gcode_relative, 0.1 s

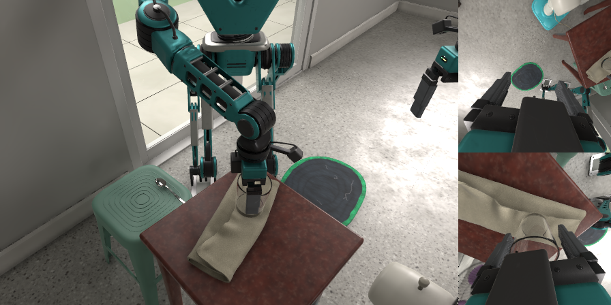R 531 1 569, 0 0 -100, -100 0 0, 94. L 506 384 775, 0 0 -100, 0 -100 0, 94. Camera 1019 -74 1146, -73 4 -68, 5 100 0

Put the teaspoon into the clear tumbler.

G4 P0
